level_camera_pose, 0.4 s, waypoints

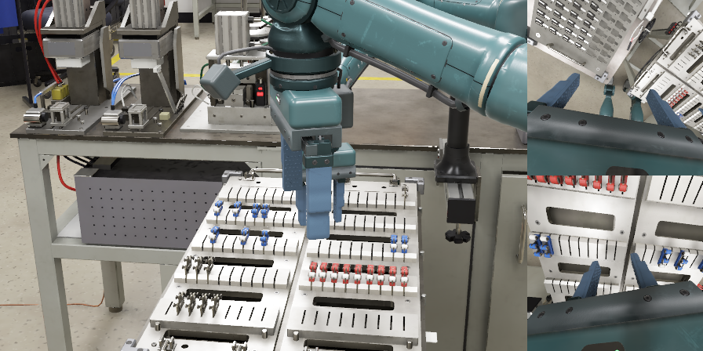R 82 562 1240, 0 100 0, -98 0 -17, 50. L 33 314 730, 0 100 0, -16 0 99, 110. Base. Camera 1432, -1 37 93, 100 2 0
R520640560500600500402500483050 L508579433500600500484500599110 B500500500

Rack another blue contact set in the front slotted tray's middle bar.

R506642562500600500456500410050
